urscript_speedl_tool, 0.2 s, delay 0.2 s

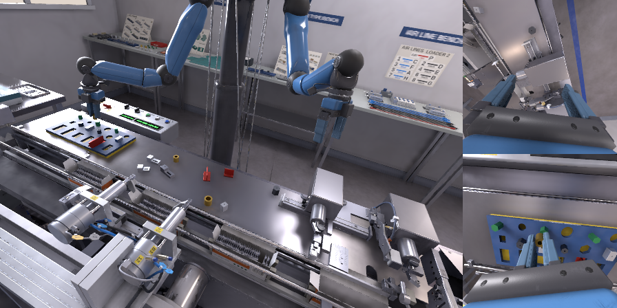R -583 540 972, -10 99 2, 98 10 -14, 17. L 360 338 629, 2 98 -21, 82 10 56, 94. Base. Camera 1523, 7 58 81, 99 -12 0

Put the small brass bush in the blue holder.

speedl(in_tool([0.012, -0.042, 0.062, 0.00, 0.00, 0.00]), a=5) # right
rq_move(254) # right
speedl(in_tool([0.000, 0.000, 0.000, 0.00, 0.00, 0.00]), a=5) # left
rq_move(0) # left
set_base([0.000, 0.000, 0.00])
